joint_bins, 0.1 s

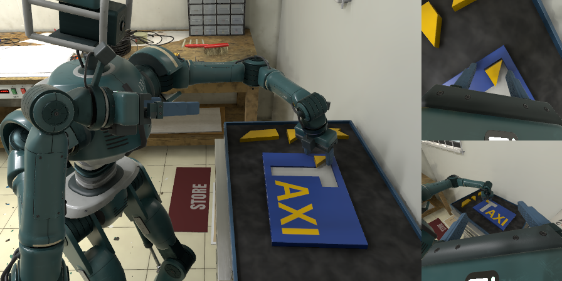R joints 67 39 -3 123 -79 87 -7, 367 -140 385, 39 87 -29, 91 -31 29, 110. L joints 83 47 -81 87 -116 101 -70, 542 335 34, 12 35 -93, 95 -31 1, 66. Torso joints 422. Base. Camera 719 -609 695, -42 72 -55, 87 50 -1

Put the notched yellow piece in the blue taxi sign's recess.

128 128 128 128 128 128 128 255 128 133 133 131 130 127 139 153 128 128 128 128
